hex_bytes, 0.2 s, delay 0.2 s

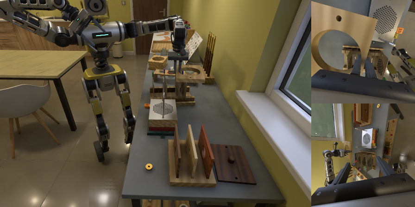R -284 189 882, 72 69 -12, -69 68 -24, 75. L 125 386 926, 1 100 0, -100 1 9, 13. Base. Camera 653, 0 55 84, 100 0 0

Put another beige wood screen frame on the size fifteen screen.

80080080080080080050B96795F6C980F7F27DBFF5800800800
